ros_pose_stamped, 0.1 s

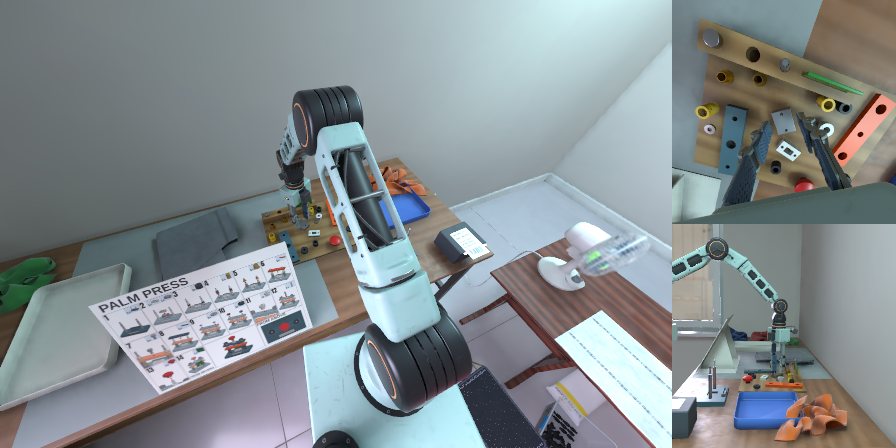R 590 132 54, -1 0 -100, 70 -72 0, 46. Base. Camera -5 119 736, 62 -13 -78, -21 -98 0
pose: {position: {x: 0.5897, y: 0.1316, z: 0.0538}, orientation: {x: 0.926, y: 0.377, z: -0.003, w: 0.001}}
gripper: {position: 0.0460}
base: {forward: 0.0000, left: 0.0000, turn_left: 0.000}

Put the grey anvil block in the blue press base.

pose: {position: {x: 0.5895, y: 0.1306, z: 0.0367}, orientation: {x: 0.926, y: 0.377, z: -0.002, w: 0.001}}
gripper: {position: 0.0459}
base: {forward: -0.0001, left: 0.0000, turn_left: 0.000}
